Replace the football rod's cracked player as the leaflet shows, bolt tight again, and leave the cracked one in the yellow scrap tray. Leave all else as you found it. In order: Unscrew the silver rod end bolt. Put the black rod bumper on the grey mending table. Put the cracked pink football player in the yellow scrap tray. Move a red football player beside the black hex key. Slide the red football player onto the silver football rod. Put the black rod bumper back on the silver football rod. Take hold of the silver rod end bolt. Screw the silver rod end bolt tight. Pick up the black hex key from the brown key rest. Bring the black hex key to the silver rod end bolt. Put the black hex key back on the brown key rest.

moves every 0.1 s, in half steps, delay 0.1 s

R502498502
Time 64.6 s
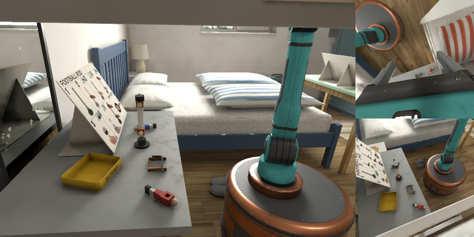C521 R592501380500600500487500401110

R493498507500504500500
R478496517500510500500
R447504534500524500500
R411516554500538500460
R381528567500556500460
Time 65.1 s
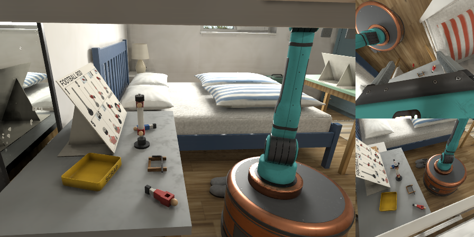C521 R584502385500600500475500403102

R368534573500566502460
R364536574500576502460
R364538574502582502468
R364540576502588502500
R364544576502590502500
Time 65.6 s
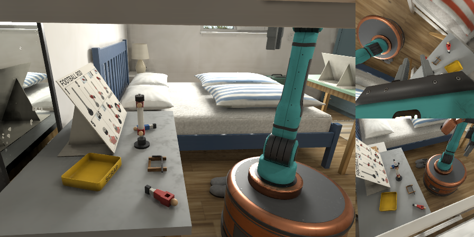C521 R553511400501600500426501432030

R364544576503594504500
R362544576502596502500
R360546576502596502500
R360548576502596502500
R360548574502596502500
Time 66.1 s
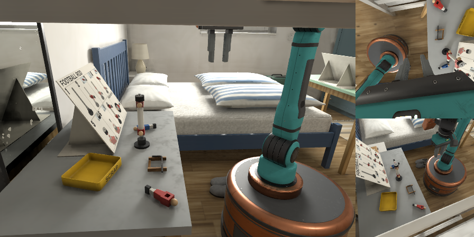C521 R522521415501600500400501498030

R362546574502594502500
R362546574502590502500
R360550578502586502500
R360552578502580502500
R362552578502576502500
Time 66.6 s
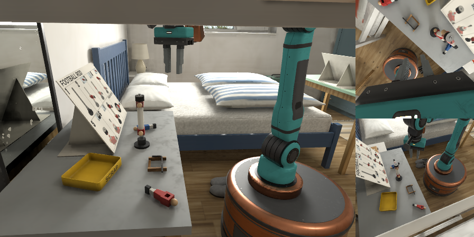C521 R491532431501600500421501562030

R375546570500564502500
R394540559500550502500
R425532540500532502500
R457528523502520502500
R481524511
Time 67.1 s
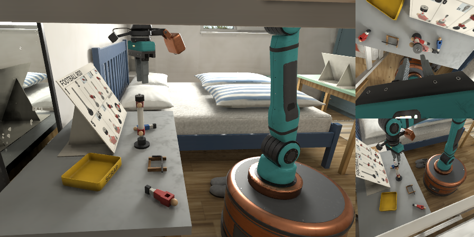C521 R470542442501600500448501585030

R495520505
R500512502
hold
hold
hold
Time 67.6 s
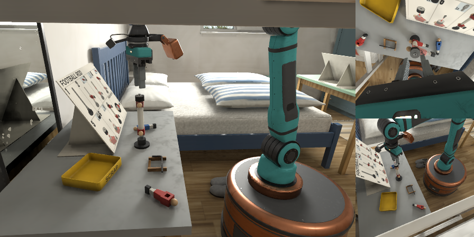C521 R469545442500600501449500586030

hold
hold
R502496502
R505494503
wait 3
R502500502498500500489
R500510502
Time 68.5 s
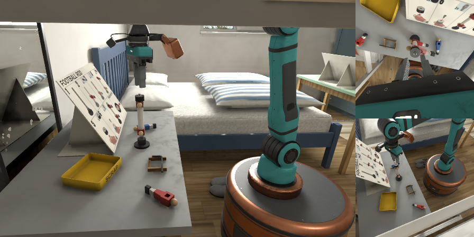C521 R469544442500600500449500586030

R500524502
R498532502
R501532504
R501524504
R502514502
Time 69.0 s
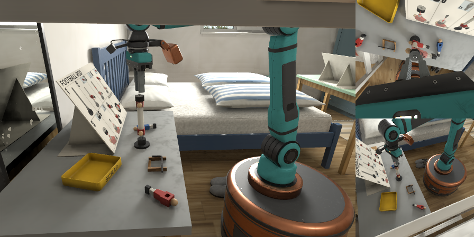C521 R468550443500600500449500586019

R502506500
R502502500500500500481
hold
hold
hold
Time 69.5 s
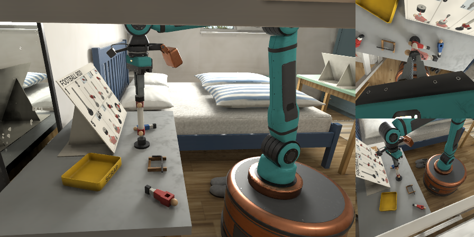C521 R468552442500600500449500586009

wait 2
R502498502500454500500
R504496501500408500500
R504496501500374500500
R504496499500366500500
R504496499500364500500
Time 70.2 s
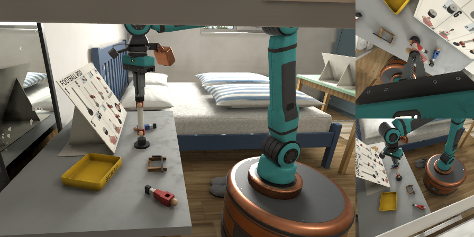C521 R468552443501600500412500548009

R506496499500364500500
R506498499498366500500
R506498499498366500500
R508498499498364500500
R508498499500364500500
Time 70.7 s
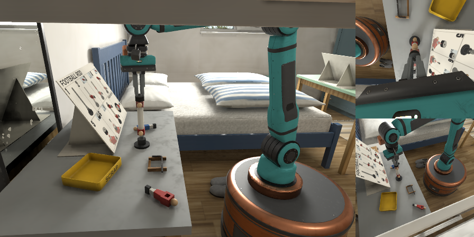C521 R468552443500600501414500449009

R508498501500364500500
R510498500500364498500
R510498500497364496500
R510498500499366496500
R506498501498366498500
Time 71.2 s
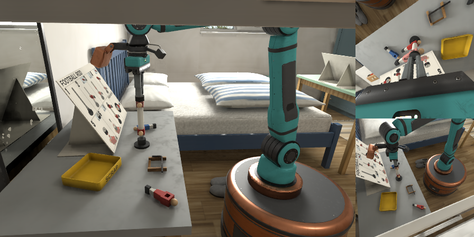C521 R468552442499600501502501400008

R506498501500366498500
R506498501500364498500
R506498501500364498500
R506498501500364498500
R506498501499364496500
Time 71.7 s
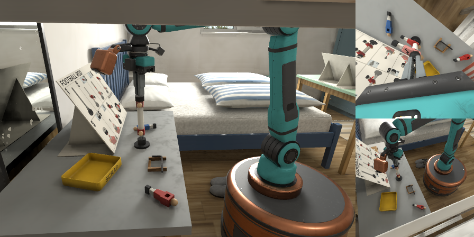C521 R468552442498600500587502451008

R508498501499364496500
R508498501499366496500
R506498501500366498500
R506498501502366498500
R506498501502364498500
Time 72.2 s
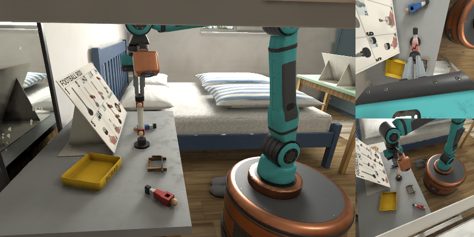C521 R468552442498600499587502550008

R506498501502364498500
R507498503501364496500
R507498503502372498514
R507498503502412498511
R507498503502456498500
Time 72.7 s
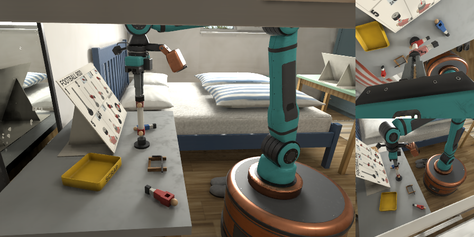C521 R468552442499600499503501600019

hold
R502498502502506498500
R502496502500546500500
R502496502500590500500
R502498502500622500500
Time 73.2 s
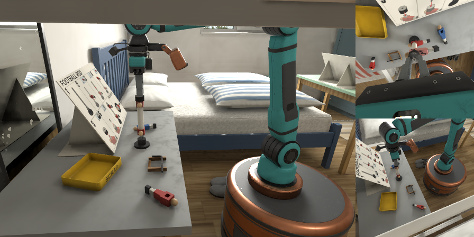C521 R468552442500600500507500600019

R502498502500634500500
R502498502500636500500
R502496502500636502500
R502496502498634502500
R502496502498634502500
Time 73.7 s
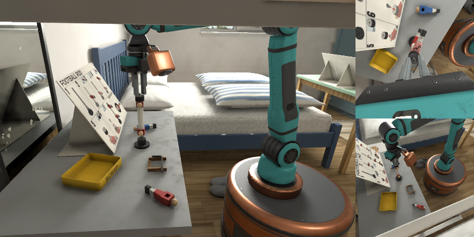C521 R468552442500600500589499546019

R504498501498634502500
R504498501500634500500
R502498500500634500500
R502498500500634500500
R502498502500634502500
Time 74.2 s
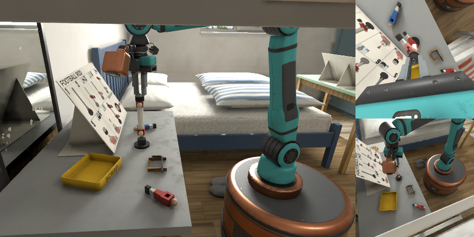C521 R468552442500600500585500447019

R502498502500634502500
R502496502500634502500
R502496502500634500500
R502496502500634500500
R502498502500636500500
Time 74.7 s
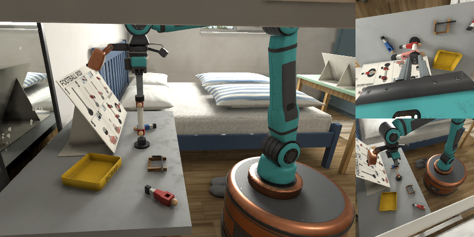C521 R468552442500600500497500400019

R502498502502636500500
R502498502502634500500
R502496502502634500500
R502496502500634500500
R502498500500634500500
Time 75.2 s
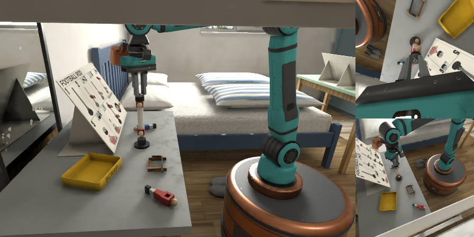C521 R468552442500600500412500452019

R502498500500634500500
R502498500502634500500
R502498502500634500500
R502498502500634500500
R502498502500626498500
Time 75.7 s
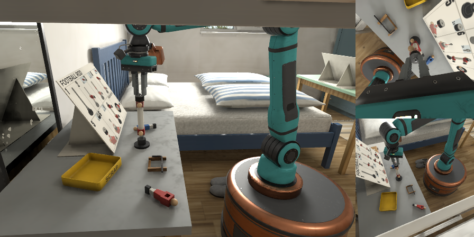C521 R468552442500600500414500552019

R502496502500588498500
R500498502500544498500
hold
R502498502
hold
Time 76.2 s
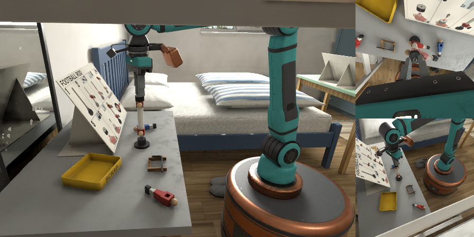C521 R468552442501600500450500586019

R502496502498500502481
R502496502
R502496502500500500500
hold
R504496499500492500500
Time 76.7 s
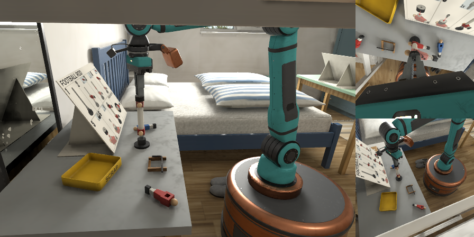C521 R468552442500600500450500586009

R504496501498454500500
R504496501498410500500
R504496501500378500500
R504496501500366500500
R504496499500364500500
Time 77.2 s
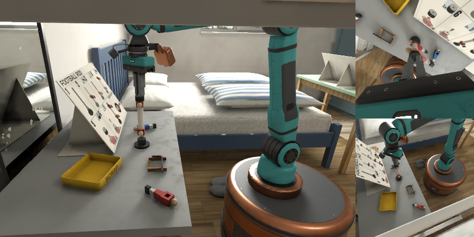C521 R468552443500600500412500548009

R504496499500364500500
R506496499500364500500
R506496499500364500500
R508496499498364500500
R508496499498364498500
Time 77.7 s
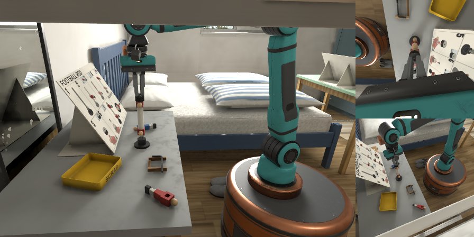C521 R468552443500600501414501449009

R508496501498364498500
R508496501500364498500
R508496501500364498500
R508496501500364498500
R509496503500364498500
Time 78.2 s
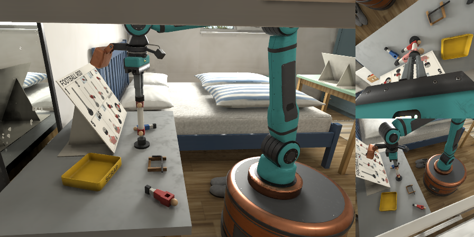C521 R468552442499600501501501400008

R509496503498364498500
R509496503500364498500
R509496503499364496500
R509498503501364496500
R507498503501364496500
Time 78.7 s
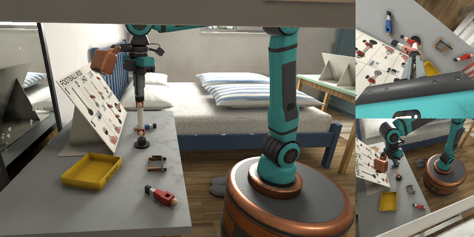C521 R468552442498600500587502450008

R507496503502364498500
R507496503502364498500
R507496503502364498500
R507496503501364496500
R505498503501364496500
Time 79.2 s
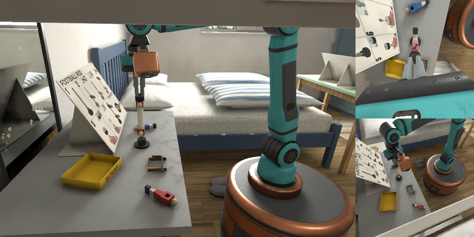C521 R468552442498600500587502550008

R505498503502364498500
R505498503502364498500
R505498503502372500515
R505498503502410498511
hold
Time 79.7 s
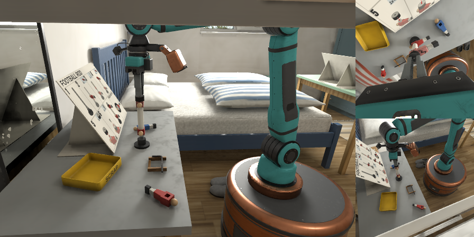C521 R468552442499600499503501600023

hold
R502498502502506500500
R502496502500546500500
R502496502500590500500
R502496502500624500500
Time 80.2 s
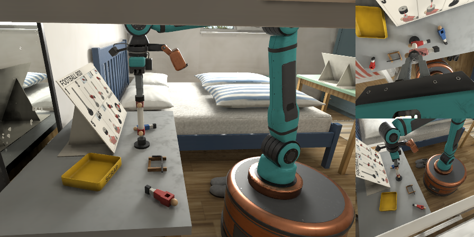C521 R468552442500600500507500600019

R502496502500634500500
R502496502500636502500
R502498502500634502500
R502498502500634502500
R502498502498634500500
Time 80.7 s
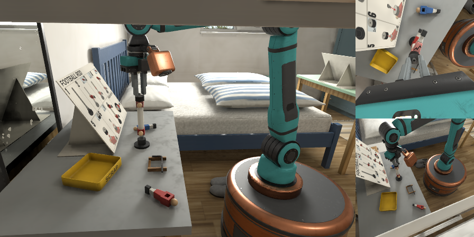C521 R468552442500600501589500546019

R502496502498634500500
R502496502498634502500
R502496502500634502500
R502498502500634502500
R502498502500634500500
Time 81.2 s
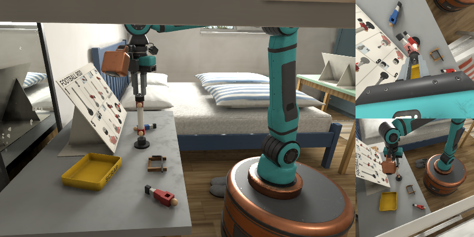C521 R468552442500600500585500447019

R502498502500634500500
R502498502500636500500
R504496501500636502500
R504498501500634502500
R504496501502634502500
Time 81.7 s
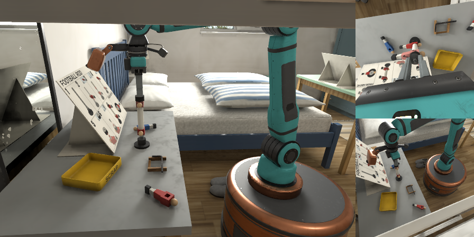C521 R468552443500600500496500400019

R502498502502634500500
R502498502500634500500
R502498502500634500500
R502496502500634500500
R502496500500634500500
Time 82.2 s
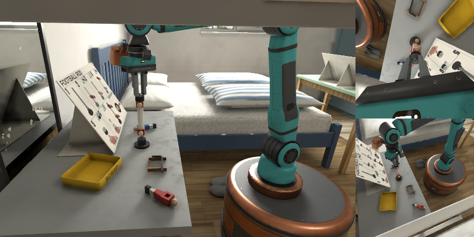C521 R468552443500600500412500452019

R500496500500634500500
R502498502500634500500
R502498502500634498500
R502498502500634498500
R502498502500628498500
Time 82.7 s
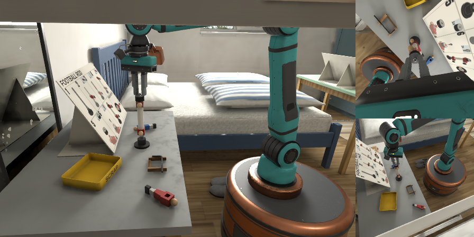C521 R468552443500600500414500551019

R502498502500588500500
R502498502500544500500
hold
hold
hold
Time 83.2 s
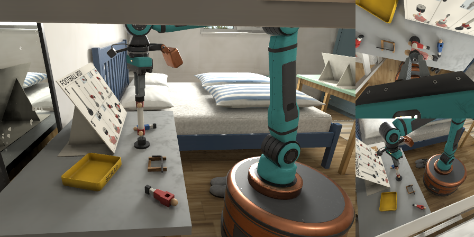C521 R468552442500600500450500586019

R502496502500500500481
hold
hold
hold
R502498502498492500500
